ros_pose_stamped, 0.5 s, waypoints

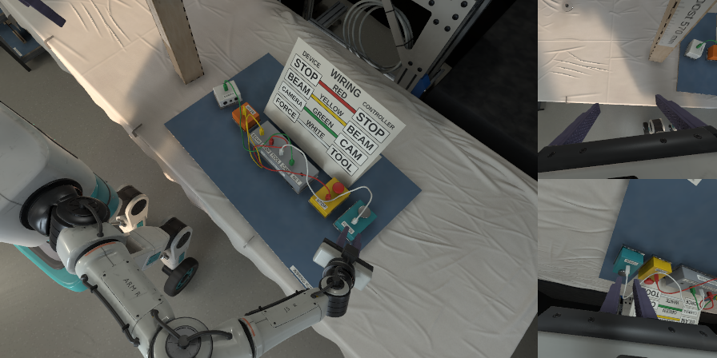R 403 -709 156, 71 2 -70, -3 100 0, 26. L 408 336 365, 29 0 -96, 0 -100 0, 128. Base. Camera 153 -604 976, 30 20 -93, 56 -83 0
right_pose: {position: {x: 0.4033, y: -0.7090, z: 0.1556}, orientation: {x: -0.015, y: 0.923, z: 0.005, w: 0.385}}
right_gripper: {position: 0.0257}
left_pose: {position: {x: 0.4080, y: 0.3359, z: 0.3649}, orientation: {x: -0.989, y: 0.000, z: -0.148, w: 0.000}}
left_gripper: {position: 0.1280}
base: {forward: 0.0000, left: 0.0000, turn_left: 0.000}

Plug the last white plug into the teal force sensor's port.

right_pose: {position: {x: 0.3853, y: -0.7083, z: 0.2229}, orientation: {x: -0.018, y: 0.921, z: 0.007, w: 0.388}}
right_gripper: {position: 0.0700}
left_pose: {position: {x: 0.4077, y: 0.3363, z: 0.3645}, orientation: {x: -0.989, y: 0.000, z: -0.148, w: 0.000}}
base: {forward: -0.0002, left: 0.0000, turn_left: 0.000}
